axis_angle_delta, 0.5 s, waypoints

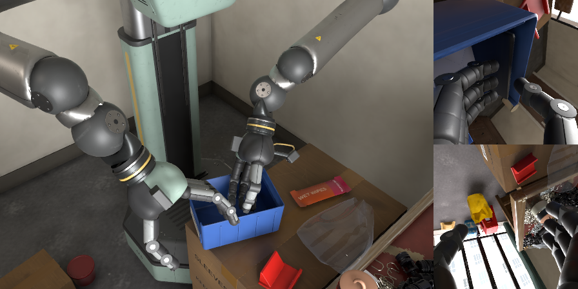R 552 -362 174, 51 31 -80, 6 92 39, 99, tips 0 -59 145, 23 57 146, 0 57 147, -23 58 147. L 487 -196 69, 38 -59 -71, 67 -36 65, 20, tips 0 20 145, 23 -18 147, 0 -18 146, -23 -17 146. Camera 859 -576 711, -57 47 -67, 64 77 -1

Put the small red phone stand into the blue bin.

right position: 0.0 0.0 0.0; gripper: 9.9; index: 0.0 0.0 0.0; middle: 0.0 0.0 0.0; ring: 0.0 0.0 0.0
left position: 0.3 -0.1 0.1; rotation: -0.37 -0.93 0.00 7.0; thumb: 0.0 0.0 0.0; index: 0.0 0.0 0.0; middle: 0.0 0.0 0.0; ring: 0.0 0.0 0.0
